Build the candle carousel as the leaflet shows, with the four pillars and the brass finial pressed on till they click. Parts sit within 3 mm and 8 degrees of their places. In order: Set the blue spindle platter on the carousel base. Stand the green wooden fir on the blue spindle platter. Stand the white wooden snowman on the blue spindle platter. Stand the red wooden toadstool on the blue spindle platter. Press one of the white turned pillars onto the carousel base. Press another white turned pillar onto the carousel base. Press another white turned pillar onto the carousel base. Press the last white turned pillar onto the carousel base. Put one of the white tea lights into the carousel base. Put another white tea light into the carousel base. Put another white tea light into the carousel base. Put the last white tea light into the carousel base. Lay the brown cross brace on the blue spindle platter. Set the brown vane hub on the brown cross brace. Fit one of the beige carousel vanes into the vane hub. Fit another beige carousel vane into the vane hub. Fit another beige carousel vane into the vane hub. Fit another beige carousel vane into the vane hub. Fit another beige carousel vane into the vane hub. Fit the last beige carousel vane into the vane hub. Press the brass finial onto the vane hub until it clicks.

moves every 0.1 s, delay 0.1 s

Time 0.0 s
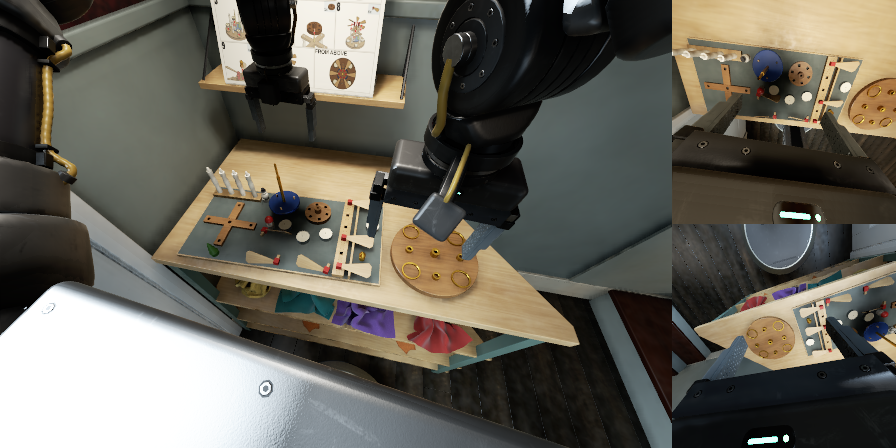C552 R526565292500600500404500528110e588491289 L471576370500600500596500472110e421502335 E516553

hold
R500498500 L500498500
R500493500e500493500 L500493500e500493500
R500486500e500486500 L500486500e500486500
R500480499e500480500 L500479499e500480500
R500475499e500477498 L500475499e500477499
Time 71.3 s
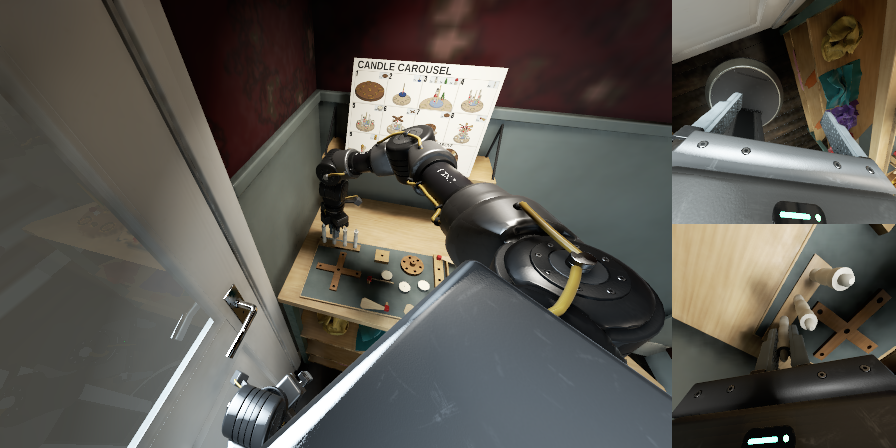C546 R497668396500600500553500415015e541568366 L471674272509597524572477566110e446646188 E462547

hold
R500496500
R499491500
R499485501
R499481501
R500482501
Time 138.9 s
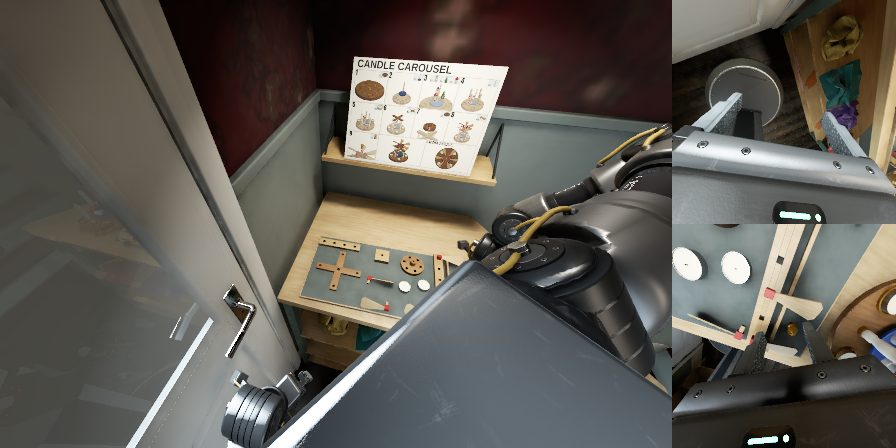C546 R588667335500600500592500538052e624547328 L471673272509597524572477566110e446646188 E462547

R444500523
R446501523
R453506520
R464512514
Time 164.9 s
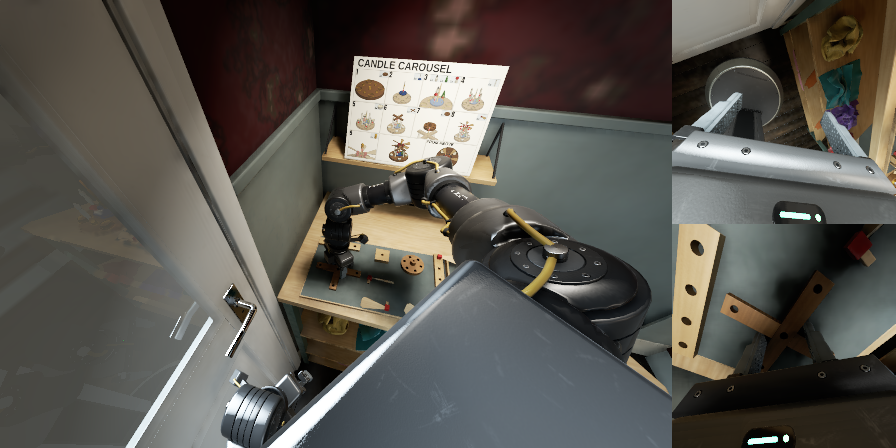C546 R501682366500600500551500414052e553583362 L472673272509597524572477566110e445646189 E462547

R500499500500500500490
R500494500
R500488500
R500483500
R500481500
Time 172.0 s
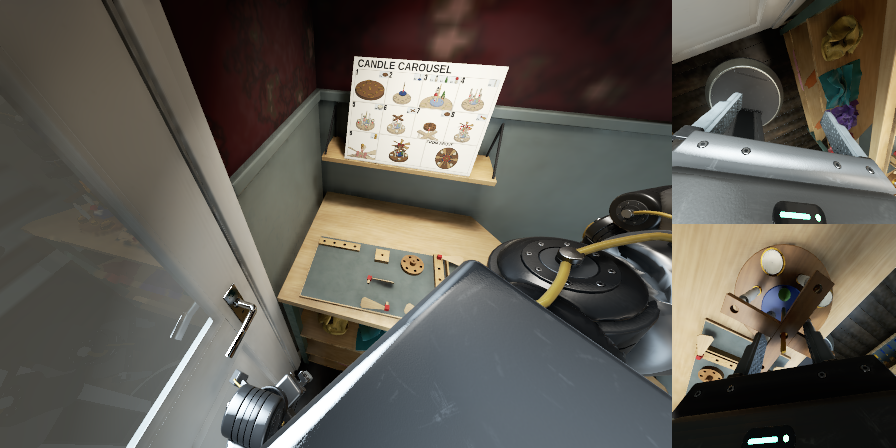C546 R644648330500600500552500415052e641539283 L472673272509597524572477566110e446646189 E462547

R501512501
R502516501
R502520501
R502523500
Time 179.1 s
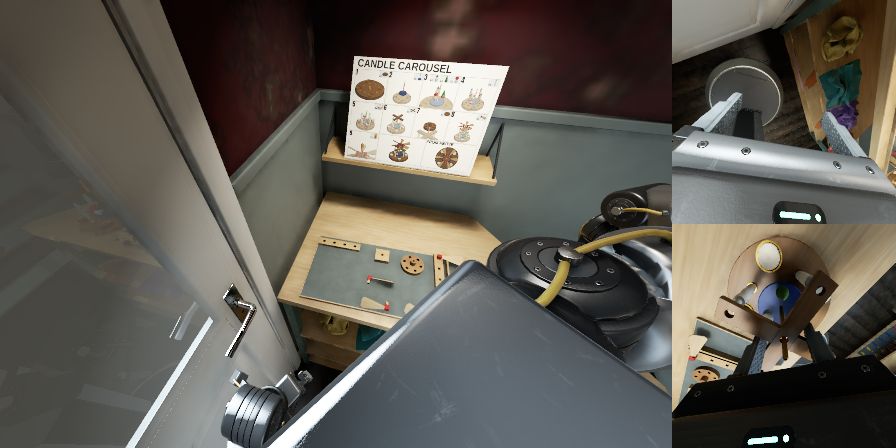C546 R644650330496600494553496415052e640540288 L471673272509597524572477566110e445646189 E462547

R499503500
hold
R500504501
hold
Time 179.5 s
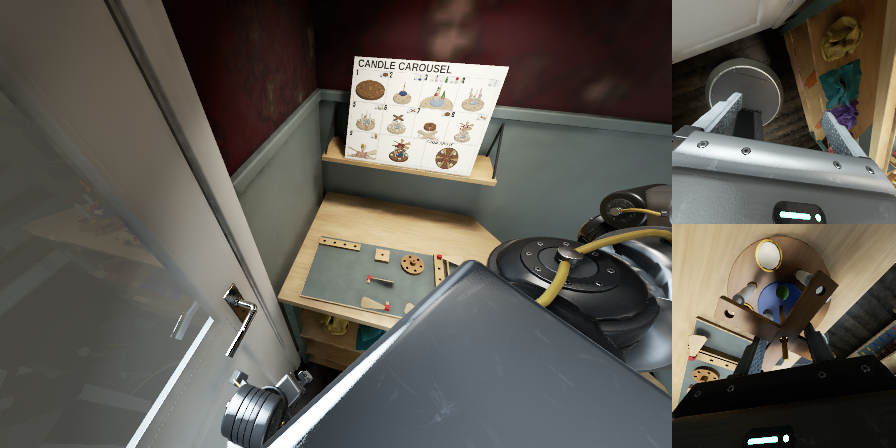C546 R644650330497600494553496415052e640540288 L472673272509597524572477566110e446646189 E462547

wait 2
R501501500
R501498500
R501497500
R501497500
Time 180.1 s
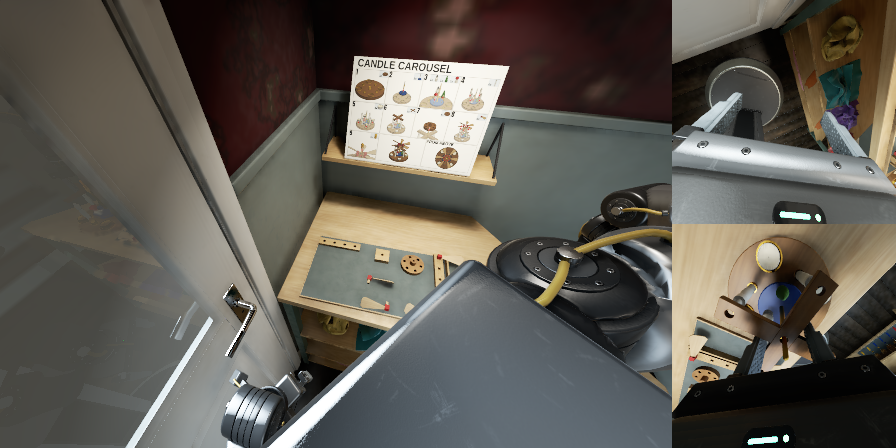C546 R644649330496600494553497415052e640540288 L471673272509597524572477566110e445646189 E462547

Re501503497
hold
R500501500
hold
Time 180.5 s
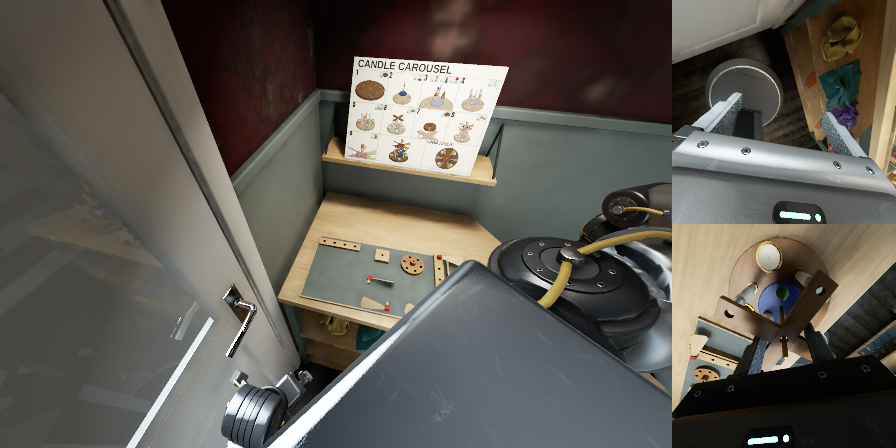C546 R644649330496600494553497415052e640541287 L472673272509597524572477566110e445646189 E462547

hold
hold
hold
hold
hold
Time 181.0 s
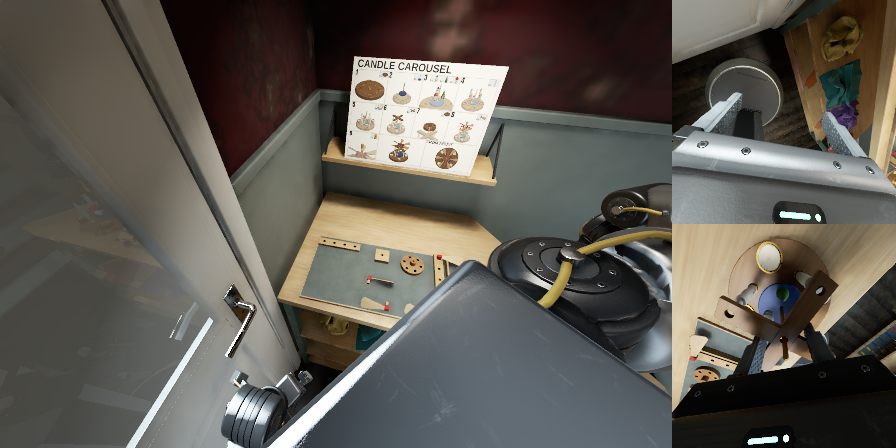C546 R644649330496600494553497415052e640541287 L471673272509597524572477566110e445646189 E462547

R499500500
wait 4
R500501500
hold
R500502500
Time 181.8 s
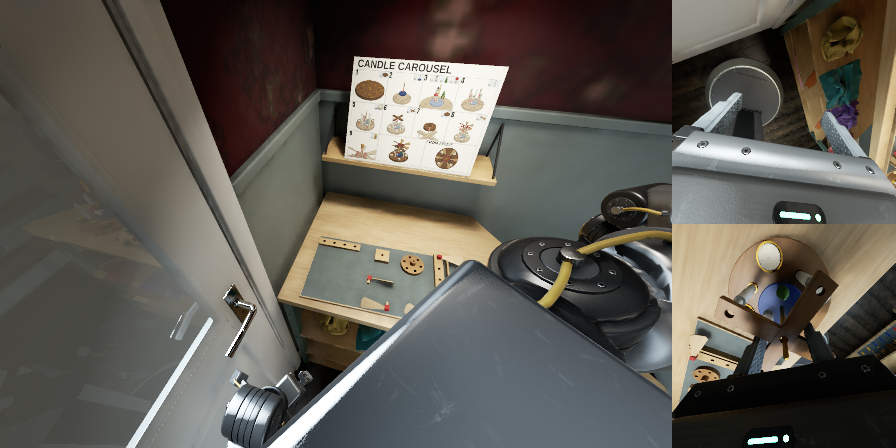C546 R644650330496600494553497415052e640541288 L471673272509597524572477566110e445646189 E462547

R499502500
R499503500
hold
hold
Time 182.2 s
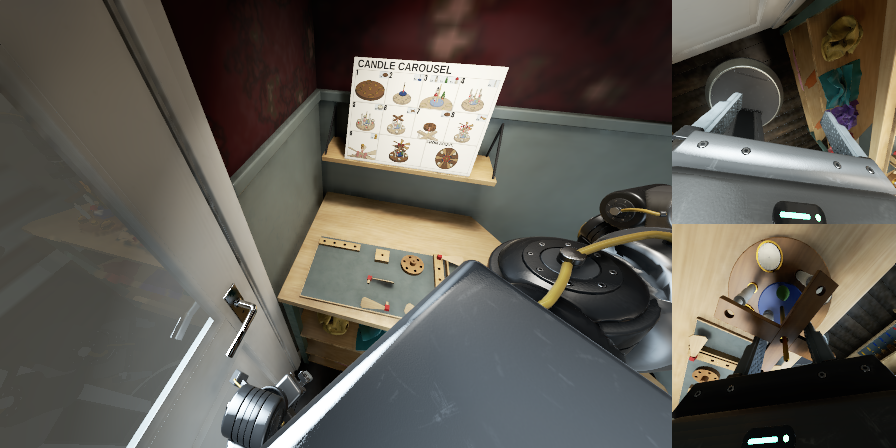C546 R644650330497600494553496415052e640541288 L472673272509597524572477566110e446646189 E462547

hold
R501500500
R501497499
hold
hold
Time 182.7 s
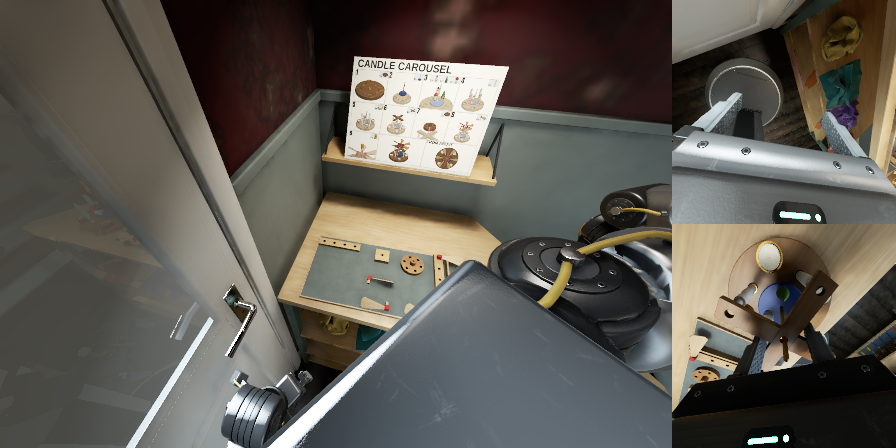C546 R644650330497600494553496415052e640541287 L471673272509597524572477566110e445646189 E462547

R499499499
R499500499
hold
R500502500
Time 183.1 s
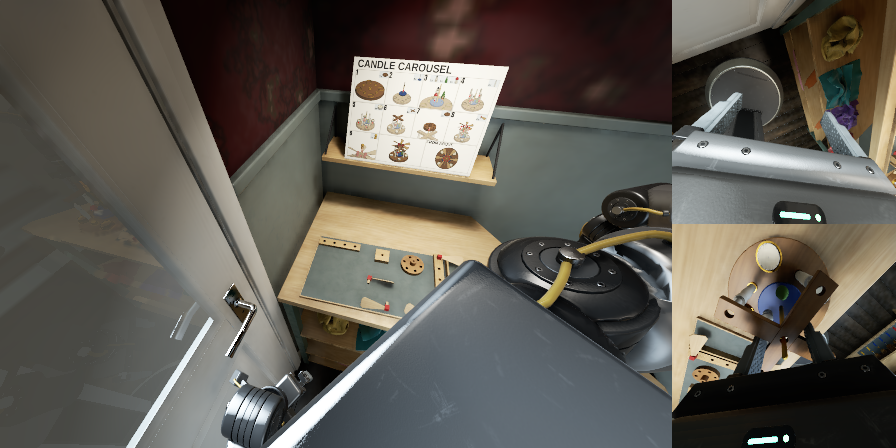C546 R644649330497600494553496415052e640540287 L472673272509597524572477566110e445646189 E462547

R500502500
R500503500
R500502500
R500502500
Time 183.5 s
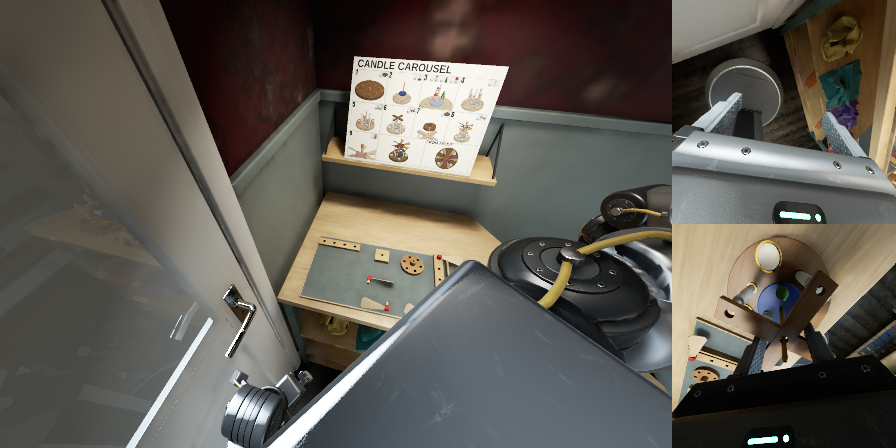C546 R644650330496600494553496415052e640541288 L471673272509597524572477566110e445646189 E462547

hold
R500501500
hold
hold
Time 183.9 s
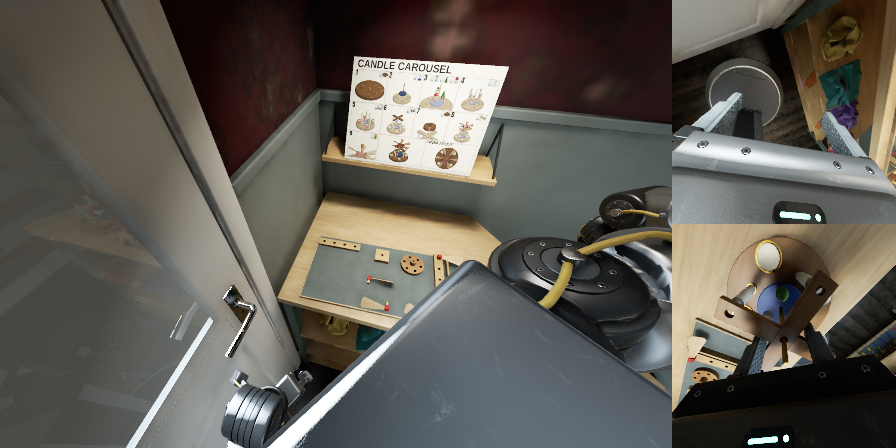C546 R644651330496600494553497415052e640541288 L471673272509597524572477566110e445646189 E462547

hold
R500502500
R500505500500501500500
R500508500
R499508501
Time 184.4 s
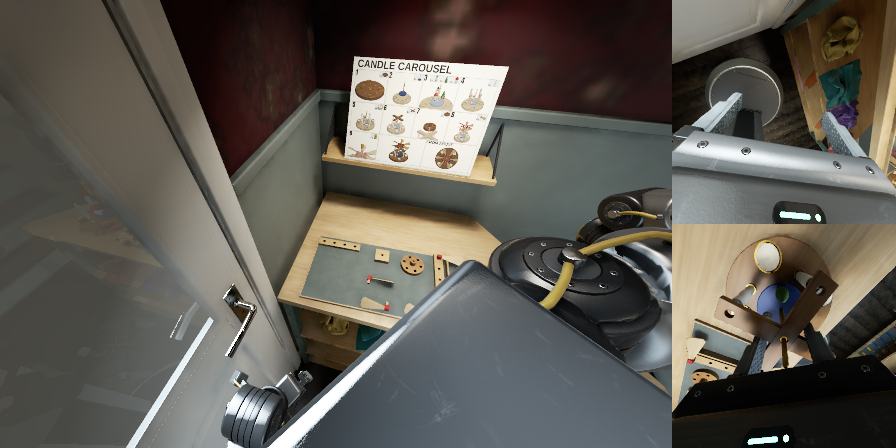C546 R644653330496600494552496415052e640542289 L471673272509597524572477566110e445646189 E462547

R499508500
R499508499
R500508500
R500507500
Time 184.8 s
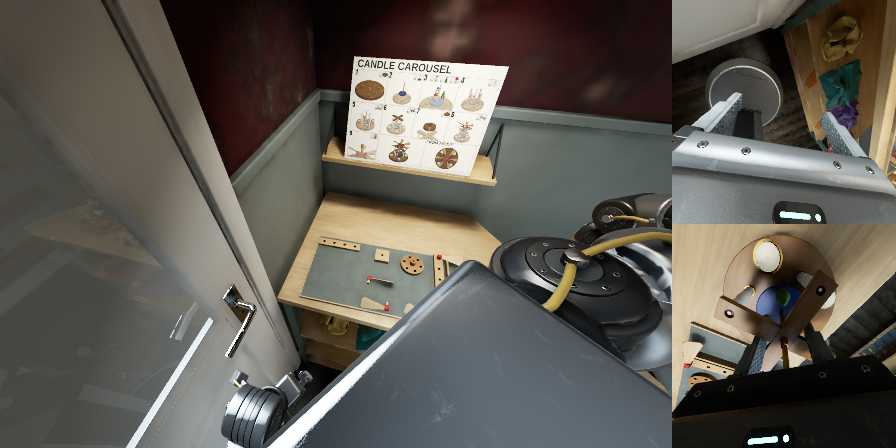C546 R644656330497600494553496415052e640544290 L471673272509597524572477566110e445646189 E462547

R500504500
hold
hold
R500502500501500500514
R500502500501500500508
